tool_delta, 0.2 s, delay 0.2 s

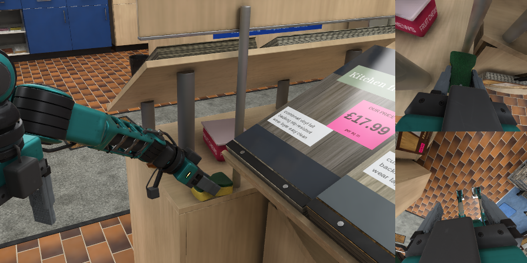R -222 317 369, 0 100 0, -33 0 -94, 94. L 29 528 824, 66 68 32, 44 0 -90, 46. Camera 554, 0 42 91, 100 0 0

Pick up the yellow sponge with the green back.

R500500500 L496500492500500500498
